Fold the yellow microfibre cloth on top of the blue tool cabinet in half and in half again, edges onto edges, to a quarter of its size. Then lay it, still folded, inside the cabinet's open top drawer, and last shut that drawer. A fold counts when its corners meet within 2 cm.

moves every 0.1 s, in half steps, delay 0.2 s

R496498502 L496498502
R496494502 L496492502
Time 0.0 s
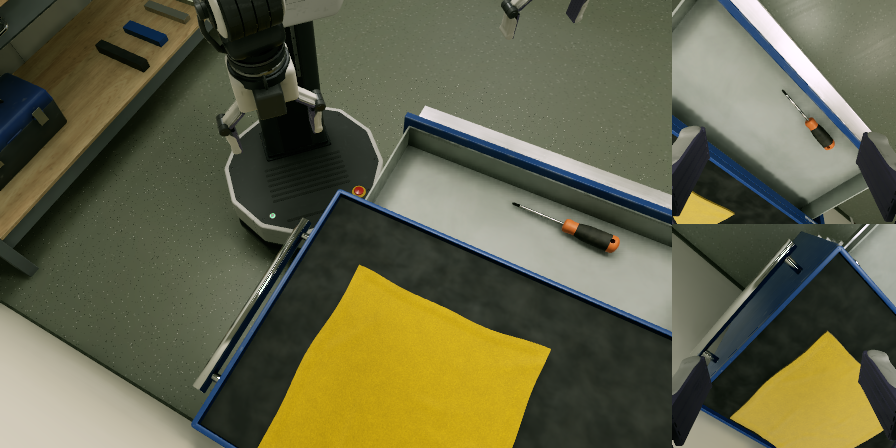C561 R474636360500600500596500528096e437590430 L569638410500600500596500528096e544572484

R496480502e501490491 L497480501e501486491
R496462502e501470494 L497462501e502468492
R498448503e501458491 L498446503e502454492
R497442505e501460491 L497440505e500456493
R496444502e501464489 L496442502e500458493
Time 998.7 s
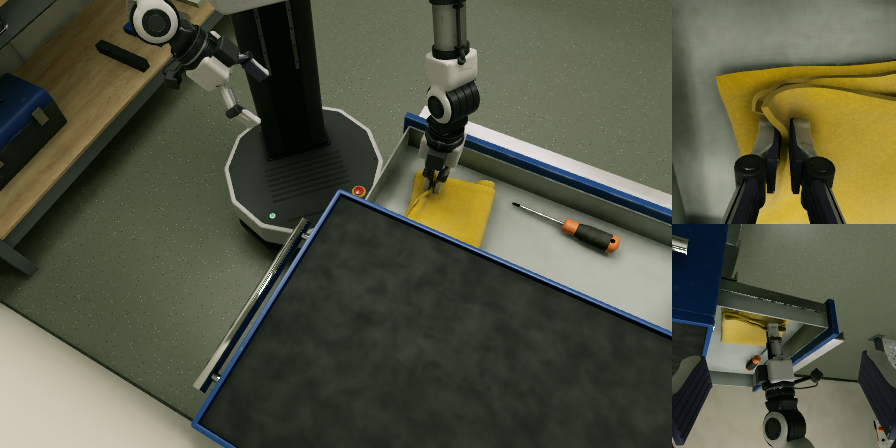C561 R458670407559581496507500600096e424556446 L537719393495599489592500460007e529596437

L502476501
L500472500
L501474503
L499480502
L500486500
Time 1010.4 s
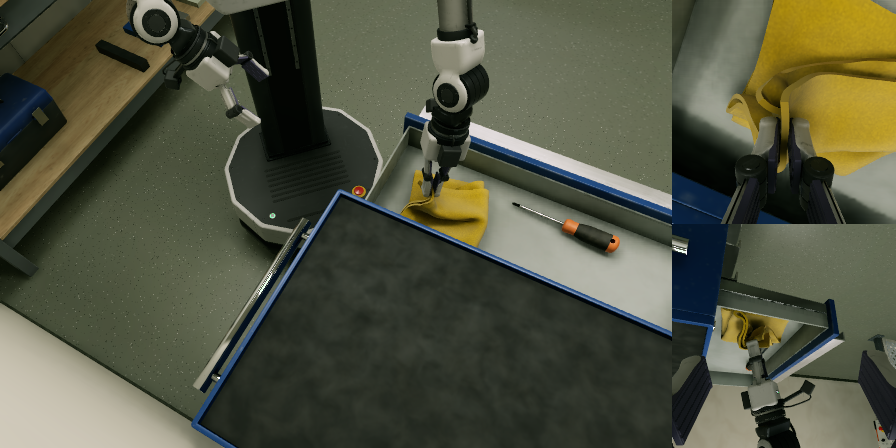C561 R459670407559581496507500600096e424556446 L534707383487596477599514504006e528590440

L495516529507534492500
L496518532508534491500
L496520532506530490500
L494520531505528491500
L495520529505524491500
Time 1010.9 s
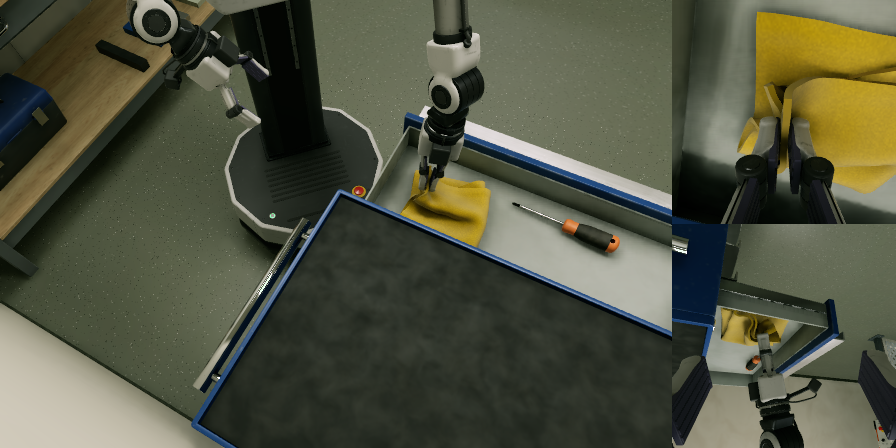C561 R459670407559581496507500600096e424556446 L533711390489598485598508479006e527591439

L497516521504518493500
L497512517503512495500
hold
hold
L499498502500502500500
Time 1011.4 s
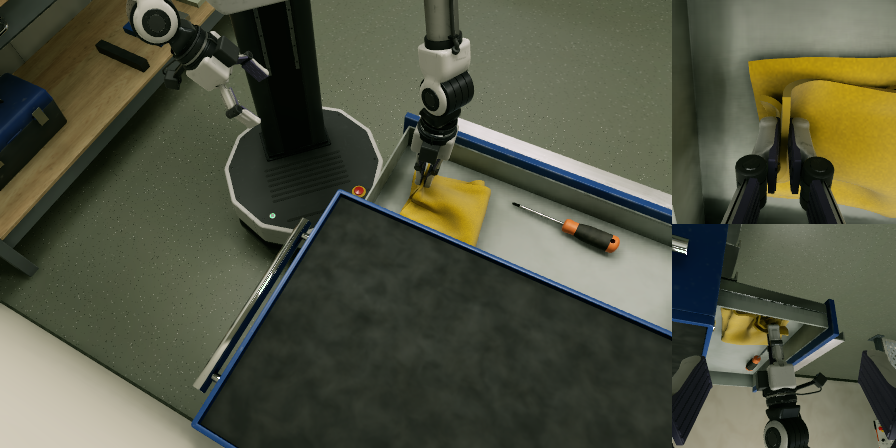C561 R459670407559581496507500600096e424556446 L533715395493599490593503464006e525593438

hold
hold
L502494504
L505488503499502497500
L508480502499506497500
L509476501499508497500
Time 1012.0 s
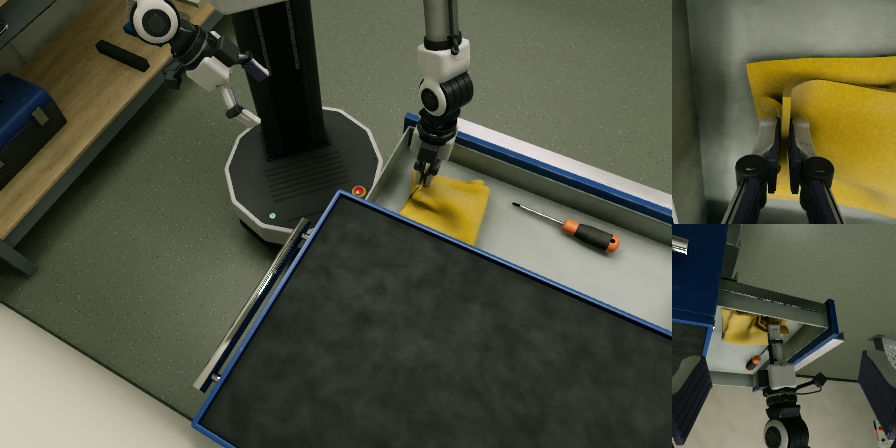C561 R458670407559581496507500600096e424556446 L533715395492599490593503463006e525593438

L509474501498508496500
L510476503498508496500
L510476506497508494500
L511478509497506494490
L509482508497504494500
